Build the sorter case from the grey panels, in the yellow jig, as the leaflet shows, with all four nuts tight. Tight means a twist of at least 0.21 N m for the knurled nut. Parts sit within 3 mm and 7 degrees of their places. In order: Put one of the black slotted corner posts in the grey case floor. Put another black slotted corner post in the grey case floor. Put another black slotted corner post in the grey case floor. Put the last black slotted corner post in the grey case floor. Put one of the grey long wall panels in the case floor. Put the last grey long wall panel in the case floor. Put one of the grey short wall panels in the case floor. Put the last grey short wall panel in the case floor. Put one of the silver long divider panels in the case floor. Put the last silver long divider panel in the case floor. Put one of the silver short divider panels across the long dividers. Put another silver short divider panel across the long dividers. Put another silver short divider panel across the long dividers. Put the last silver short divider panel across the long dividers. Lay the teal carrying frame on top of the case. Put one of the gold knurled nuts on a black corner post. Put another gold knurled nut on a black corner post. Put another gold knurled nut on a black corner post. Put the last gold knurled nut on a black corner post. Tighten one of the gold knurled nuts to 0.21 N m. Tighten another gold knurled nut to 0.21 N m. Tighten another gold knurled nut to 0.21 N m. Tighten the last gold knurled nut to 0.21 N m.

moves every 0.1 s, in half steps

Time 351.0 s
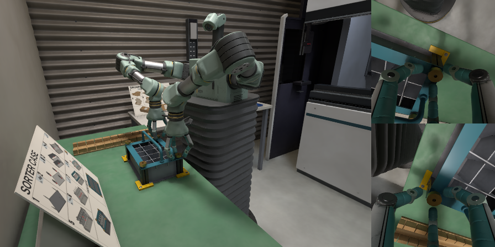C519 R463596491500600500409500458043t500470646i525514646m475514646e419506536 L490596438499600501599501485043t500530646i525486647m475485646e536499400

hold
R501498502t500501500i499500500m501500500
Rt500509500i492495500m508496500
Rt500511500i491495500m510495500
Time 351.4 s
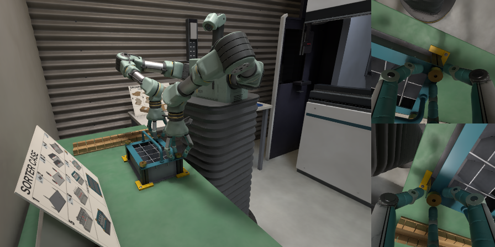C519 R463596491500600500409500458035t500475646i522512646m478513646e419506536 L490596438499600501599501485043t500530646i525486647m475485646e536499400

Rt500503500i498499500m502499500
Rt500506497i491495496m509495496
Rt500512494i483490490m516491491
Rt500520490i474485484m525486485
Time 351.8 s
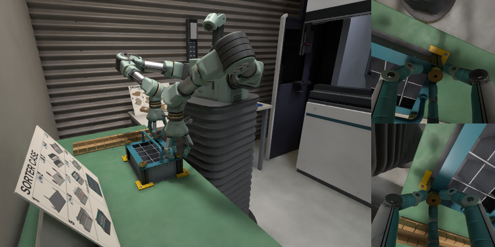C519 R462596491500600500409500458022t500482644i517510645m484509645e419506536 L490596438500600501599501485043t500530646i525486647m475485646e536499400

Rt500517492
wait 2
R504496502500512500500
R504496502500552500500m521486486
R504496502500596500500
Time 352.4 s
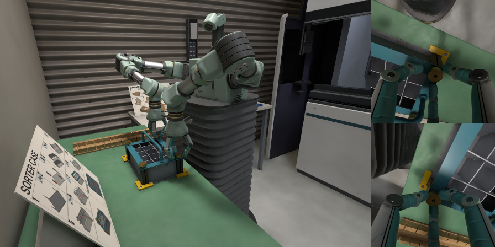C519 R463596491500600501406500465021t500482644i517510645m485510644e419507536 L490596438499600501599501485043t500530646i525486647m475485646e536499400

R504496502500628500500
R505496504500636500500
R504496502500622500500
R504496502500606500500
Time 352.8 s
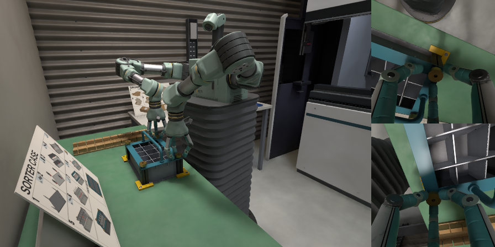C519 R463596490500600501406500533021t500482645i517510645m486510644e417513538 L490596438500600501599501485043t500530646i525486647m475485646e536499400

R504496502500594500500
R504496502498590501500
R504496502500586500500
R503496501500586500500i475487485m519486487
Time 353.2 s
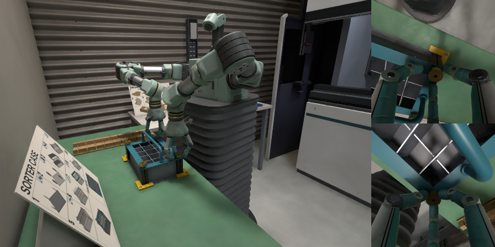C519 R463596490501600500434500575021t500482645i517509645m486510644e416518540 L490596438499600501599501485043t500530646i525486647m475485646e536499400

R503496501500586500500
R503496501500586500500
R504496502501586502500
R504496502500586500500
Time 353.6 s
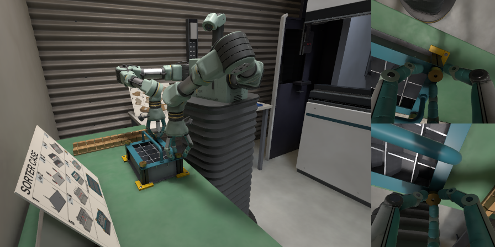C519 R463596490501600500477500597021t500482645i517509645m486510644e416522541 L490596438499600501599501485043t500530646i525486647m475485646e536499400

R503496501500586500500t500517491i475488485m518485487
R503496501500584500500
R503496501500584500500
R501496502500580500500i473490485m517483487
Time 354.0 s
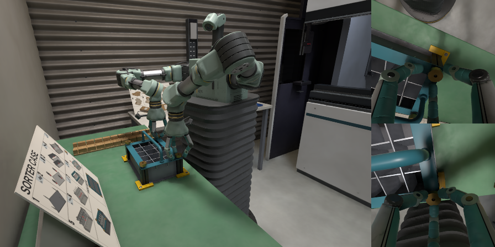C519 R463596489501600500523500597021t500482645i519507645m487510644e416527542 L490596438499600501599501485043t500530646i525486647m475485646e536499400

R501496502500564500500
R501498502500490500500i472492485
Ri471493484m517488488
R502498503
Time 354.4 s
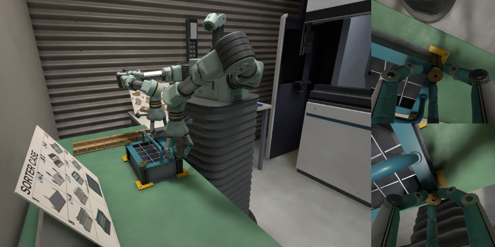C519 R463596489500600500535500594020t500482645i518508646m485505644e416528542 L490596438499600501599501485043t500530646i525486647m475485646e536499400

hold
Ri473490484m520491489
R504498502500502500500
R504498502500510500500i474488484m520493489
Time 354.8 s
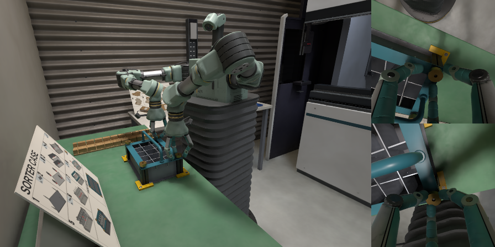C519 R463596489501600500530500595020t500482645i517509646m485505644e416528542 L490596438499600501599501485043t500530646i525486647m475485646e536499400

R502498503500522500500
R502498503500528500500
R501498502500534500500
R502498503500534500500
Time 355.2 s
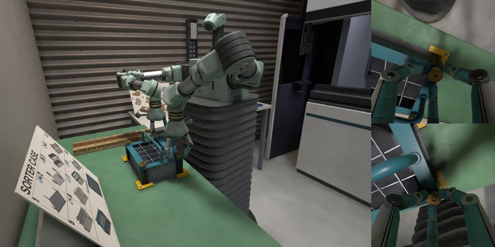C519 R463596489500600499542500591020t500482645i518508646m486507644e416529542 L490596438499600501599501485043t500530646i525486647m475485646e536499400

R502498503500536500500
R500498504500536500500t501517491i472491484
R499498503500534500500
R500498504500528500500t501517491i470493484
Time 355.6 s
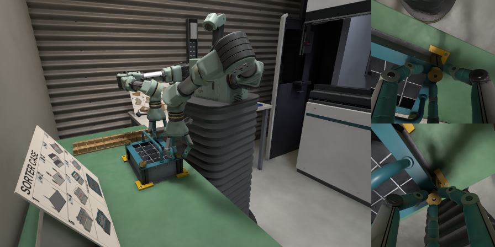C519 R462596489500600499558500581020t500482645i520506646m487508644e416531542 L490596438499600501599501485043t500530646i525486647m475485646e536499400

R500498504500522500500
R500498504500516500500
R500498504500514500500t501517491i469494483m517488489
R500498504500514500500
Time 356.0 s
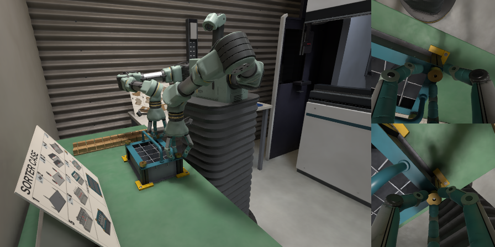C519 R462596489500600499566500575020t500482645i520507646m487509644e416532542 L490596438499600501599501485043t500530646i525486647m475485646e536499400

R500498504500514500500
R500498504500514500500
R500498504500514500500t501517491i468495483m516487489
R502498503500496500500
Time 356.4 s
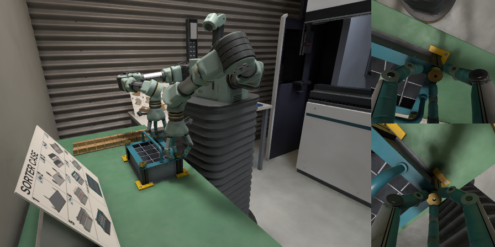C519 R462596489500600499571500571020t500482645i520507646m487509644e416532542 L490596438499600501599501485043t500530646i525486647m475485646e536499400

hold
Rt501517491i468496482
Rt501517491
Rt501517491
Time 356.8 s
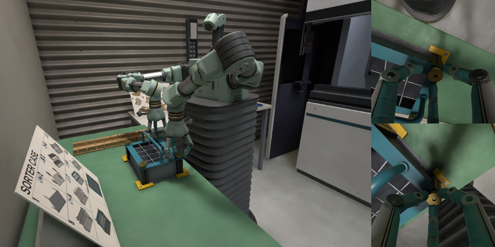C519 R462596489500600499568500573020t500482645i519508646m486508644e416532542 L490596438499600501599501485043t500530646i525486647m475485646e536499400

R501498502500508500500t501517491
R499498503500518500500t501517491
R499498503500526500500t502517491
R499498503500532500500t502516491
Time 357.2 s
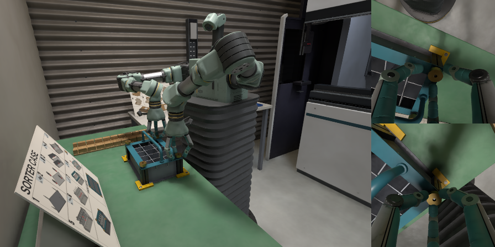C519 R462596489500600499573500569020t500483644i518509646m486508644e416533542 L490596438499600501599501485043t500530646i525486647m475485646e536499400

R499498503500534500500t502516491
R499498503500536500500t502516491
R499498505498530501500t502516492
R500498504t502516492i468494482m516486489
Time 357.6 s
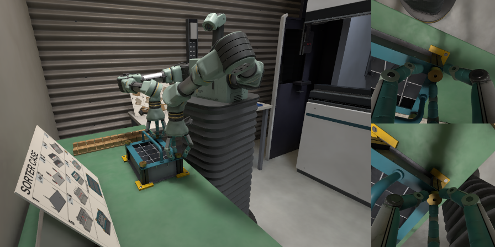C519 R462596489500600499583500555021t500483644i519509646m487510644e416534543 L490596438499600501599501485043t500530646i525486647m475485646e536499400

Rt502516492
R502498503500504500500t502516492m518484488
Rt502516491m518484487
Rt502516492
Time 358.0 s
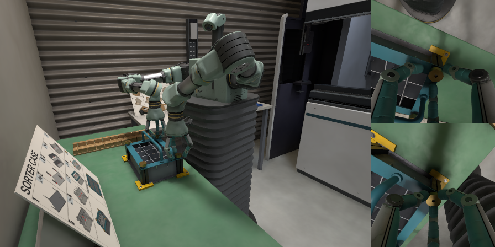C519 R461596490500600499586500552020t500483644i516508645m484510645e416535543 L490596438500600501599501485043t500530646i525486647m475485646e536499400

R503498498500504500500t502516492i471496483
R503498498500512500500t502516492m520483486
R503498498500520500500t502516492i471496483
R504498500500526500500t502515492
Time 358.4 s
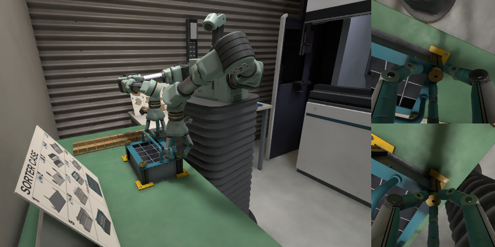C519 R461596490500600499588500548020t500483644i516508645m484510645e416535543 L490596438500600501599501485043t500530646i525486647m475485646e536499400

R504498500500530500500t502515492
R503498498498532501500t502515492i470497483
R503498498498532501500t502515492
R503498498500526500500t502515492i470499483m519481486
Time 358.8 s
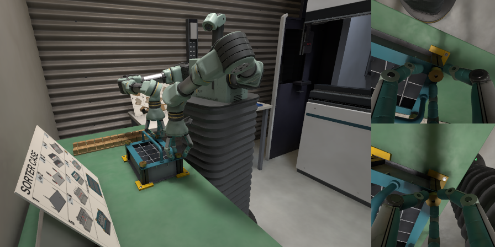C519 R461596490500600499594500533020t500483644i517507645m485512645e416537544 L490596438500600501599501485043t500530646i525486647m475485646e536499400

R503498498500520500500t502515492i469500483m518480486
R503498501500500500500t502515492m517479486
Rt502515492i469502483m517478486
Rt502515492
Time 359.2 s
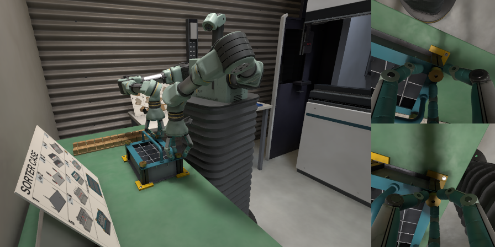C519 R461596490500600499596500529020t500483644i516507645m485512645e416537544 L490596438500600501599501485043t500530646i525486647m475485646e536499400

Rt502515492
Rt502515492i470502484m518478486
Rt502514493i472499485m519482487
Rt501506497i488498495m508491496
Rt500499500i500501500m500500501
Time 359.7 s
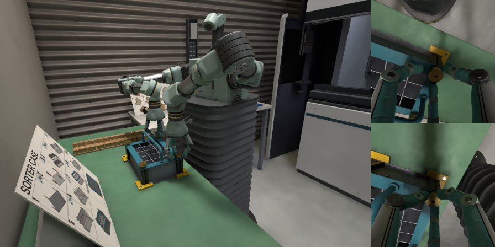C519 R461596490500600499595500530021t500483644i517506645m485513645e416537544 L490596438500600501599501485043t500530646i525486647m475485646e536499400

Rt500498500i501501500m498500500
Rt500497500i502503500m497501500
Rt500497500i502503500m496501500
Rt500493501i506506500m493502500
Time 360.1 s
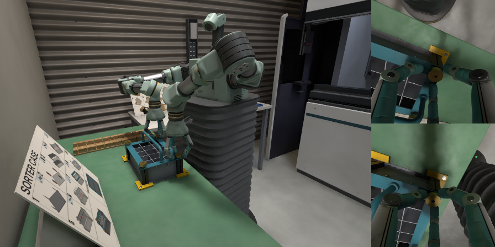C519 R461596490500600499596500529028t500479645i520508645m481514646e416537544 L490596438499600501599501485043t500530646i525486647m475485646e536499400

Rt500493502i506507501
Rt500494501i505505501m495501500
Rt500496501m497500501
hold
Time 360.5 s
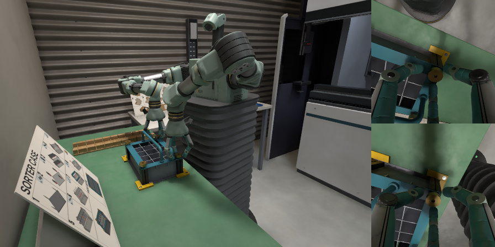C519 R461596490500600499596500529042t500472646i525514646m475515646e416537544 L490596438499600501599501485043t500530646i525486647m475485646e536499400

R501488502 L501488502
R501472502i500501500 L501476502
R500444500500498500500 L498450501500498500500
R497416499500494500500 L496426500500494500500
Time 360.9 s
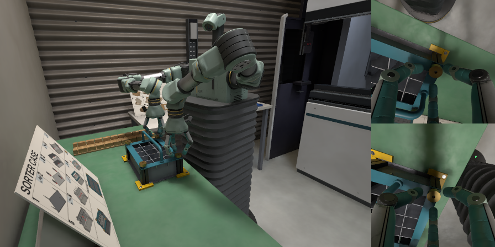C519 R461591490500600499595500530043t500471646i525515646m475515647e416535544 L489591438499600501599501485043t500530646i525486647m475485646e537497400

R481400491500484500500 L477410488500482500500
R458398476500472500500 L453408474500470500500
R432422463500460500500 L430426460500460500500
R414452453500454500500 L418452451500454500500
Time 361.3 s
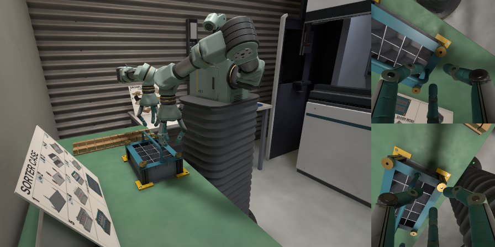C519 R454576485500600499589500545043t500471646i525515646m475515647e415523544 L482578433499600501600501502043t500530646i525486647m475485646e539489402

R404484447501450502500 L410480446500452500500
R399504443501450502500 L406502446499450498500
R402528444499450503500 L406524446499452498500
R404550447498450501500 L412544449500452500500
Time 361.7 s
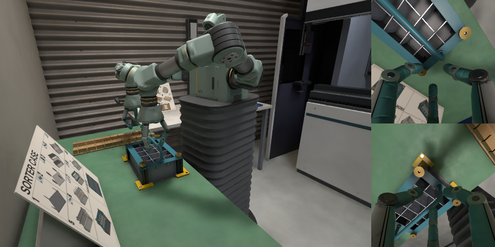C519 R438578476500600500574500568043t500471646i525515646m475515647e416518544 L466579424501600501596499529043t500530646i525486647m475485646e530492405

R423570459498456501500 L432564459498460501500
R447580473498468501500 L458576471498470501500
R474576487499480503500 L480574486498482501500
R491564496 L493562495
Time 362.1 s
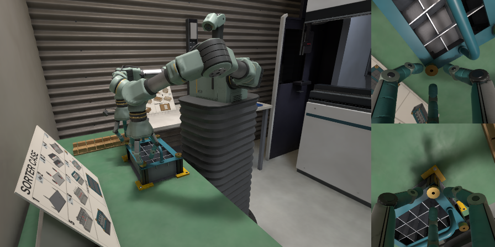C519 R429590471500600500561500580043t500471646i525515646m475515647e416523541 L458591419501600501590499544043t500530646i525486647m475485646e522502406

R500542500 L498540501
L501520502
R503506501
hold
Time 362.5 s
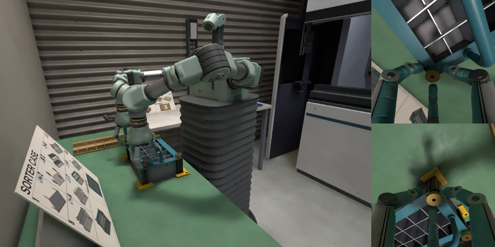C519 R429594471500600499560501580043t500471646i525515646m475515647e416527541 L458595419500600500589500545043t500530646i525486647m475485646e521505406

hold
R503498501
hold
hold
L504498500
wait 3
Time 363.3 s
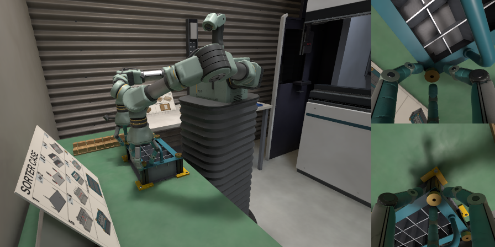C519 R429595471500600499560501580043t500471646i525515646m475515647e416527541 L458595419500600500589500545043t500530646i525486647m475485646e521505406

R501498502500498500500 L501496502500498500500
R501498502500470500500 L501496502500466500500
R499498503500428500500 L501496502498422501500
R499498503500394500500 L501498502498384501500
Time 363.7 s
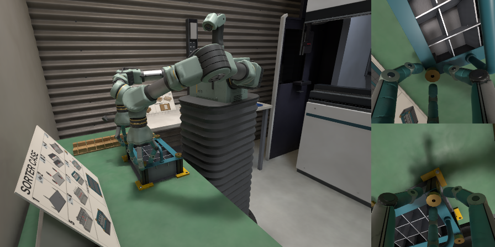C519 R429595471500600500541500591043t500471646i525515646m475515647e416526541 L458595419500600500576500565043t500530646i525486647m475485646e521505406

R501498502500374500500 L501498502500362500500e495504503
R504498502500368500500 L503498501500356500500
R504496502500366500500 L501496502500352500500
R504496502500366500500 L501496502498352501500
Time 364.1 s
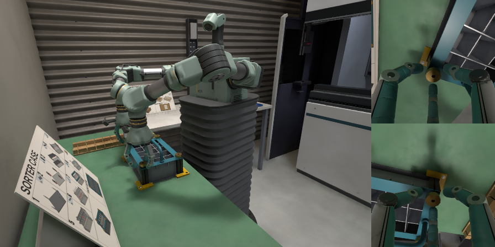C519 R429595471500600500469500595043t500471646i525515646m475515647e416521540 L458595419500600500506500600043t500530646i525486647m475485646e521505406

R501496502500366500500 L501496502498352501500
R501496502500366500500 L501498502500352500500
R501498502500366500500 L503496501500352500500
R501498502500366500500 L503496501500352500500
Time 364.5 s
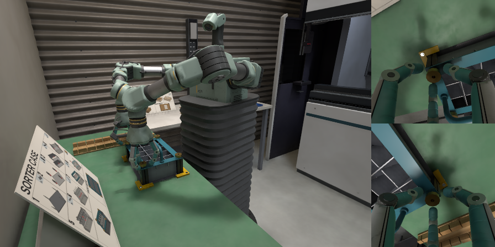C519 R430595472500600500413500548043t500471646i525515646m475515647e417517539 L458595419500600500430500572043t500530646i525486647m475485646e521506406

R503498501500364500500 L503496501498352501500
R503496501500364500500 L503498501498352501500
R503496501500364500500 L503498501500352500500
R501498502500366500500 L503498501500352500500e495504503
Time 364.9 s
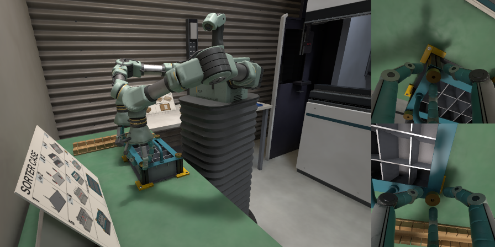C519 R430595472500600500403500475043t500471646i525515646m475515647e417513538 L458594419500600500400500497043t500530646i525486647m475485646e522507405

R501496502500366500500 L503498501500352500500
R501498502500366500500 L501498502500352500500
R501496502500366500500 L502498503500352500500
R501498502500396500500 L502498503500352500500
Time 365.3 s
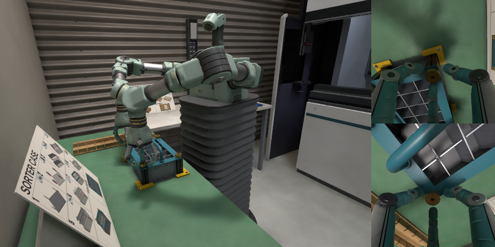C519 R429595473500600500446500416043t500471646i525515646m475515647e418510537 L458595419500600500435501424043t500530646i525486647m475485646e522507405

R503498501500436500500 L504496502500352500500
L503496501500352500500
L503496501500352500500
L501498502500352500500
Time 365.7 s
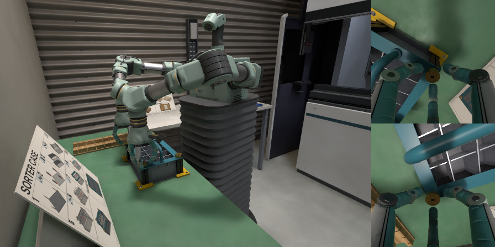C519 R429595473500600500463500407043t500471646i525515646m475515647e418509537 L458594419500600501512501401043t500530646i525486647m475485646e522509405

L503498501500352500500
L503498501500352500500
L503496501500354500500
L503496501500378500500
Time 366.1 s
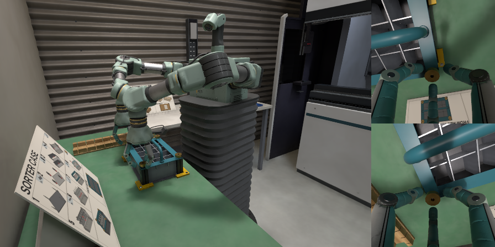C519 R429595473500600500463500407043t500471646i525515646m475515647e418509537 L458594419500600500581501441043t500530646i525486647m475485646e523510404

L504498502500414500500
L504498502500446500500
L501498502500464500500
L501498502500470500500
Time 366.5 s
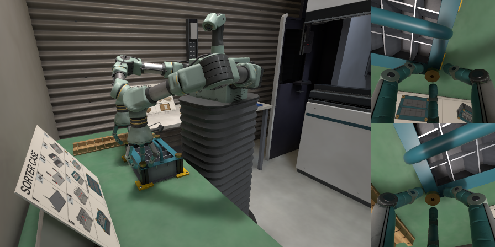C519 R429595473500600500463500407043t500471646i525515646m475515647e418509537 L458595419500600500596500471043t500530646i525486647m475485646e523511404

L501498502500472500500
L501498502500474500500
L503496501500474500500
L502498503500474500500
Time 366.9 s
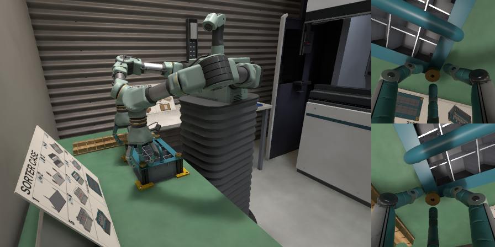C519 R429595473500600500463500407043t500471646i525515646m475515647e418509537 L458594419500600500599500486043t500530646i525486647m475485646e523512404

L502498508500474500500e500552493
L502498503500474500500e513590483
L503498498
hold
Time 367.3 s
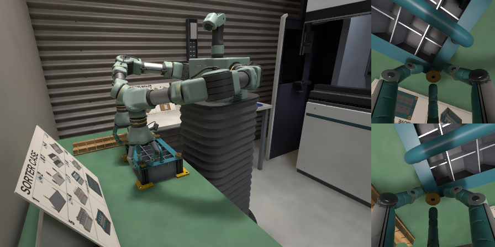C519 R429595473500600500463500407043t500471646i525515646m475515647e418509537 L458595419500600501600500498043t500530646i525486647m475485646e525521402

L503496498498496501500
hold
hold
R502496503t500501500i499500500m502499500 L502498503t500499500i498501500m501501500
